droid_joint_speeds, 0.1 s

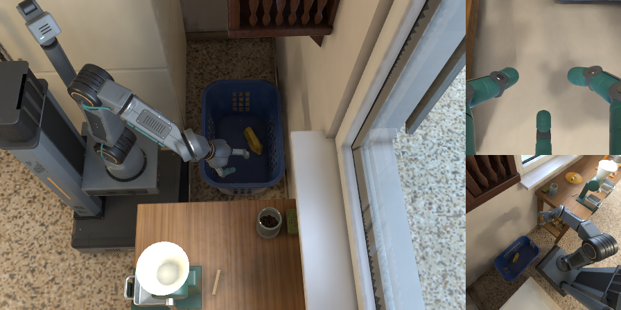R joints 27 0 121 28 45 -126, 490 -103 804, 56 17 -81, 36 84 42, 59, tips 0 -38 146, 33 18 147, -32 19 147. Torso joints 177. Camera 480 -730 2212, 0 41 -91, 100 -3 -1

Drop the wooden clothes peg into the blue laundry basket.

[0.08, -0.20, -0.28, -0.90, 0.10, 0.29, 0.58, 0.000, 0.000, 0.000, 0.000, 0.000, 0.000, 0.000, 0.000, 0.000, 0.000]
